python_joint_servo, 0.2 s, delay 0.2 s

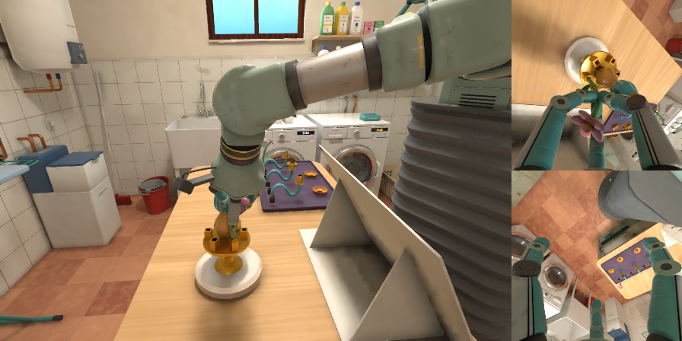R joints 130 30 -81 100 -104 141 115, 362 -125 570, 0 0 -100, 0 100 0, 142, tips 0 -82 147, 71 41 147, -71 41 147. L joints 86 126 -103 82 -83 72 -41, 120 728 199, 40 -6 -91, 78 54 31, 2, tips 0 10 145, 8 -4 144, -7 -4 144. Torso joints 506. Base. Camera -266 885 452, 82 -44 -38, -48 -88 -2
right.servo_j([2.264, 0.529, -1.419, 1.741, -1.811, 2.464, 2.005])
right.gripper.move(0.142)
right.move_thumb(0.000, -0.082, 0.147)
right.move_index(0.071, 0.041, 0.147)
right.move_middle(-0.071, 0.041, 0.147)
left.servo_j([1.495, 2.190, -1.791, 1.432, -1.452, 1.254, -0.712])
left.gripper.move(0.002)
left.move_thumb(0.000, 0.010, 0.145)
left.move_index(0.008, -0.004, 0.144)
left.move_middle(-0.007, -0.004, 0.144)
torso.move(0.506)
base.move(0.000, 0.000, 0.000)

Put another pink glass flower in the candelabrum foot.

left.servo_j([1.494, 2.190, -1.790, 1.431, -1.452, 1.255, -0.713])
left.gripper.move(0.006)
left.move_thumb(0.000, 0.012, 0.145)
left.move_index(0.010, -0.006, 0.145)
left.move_middle(-0.009, -0.005, 0.144)
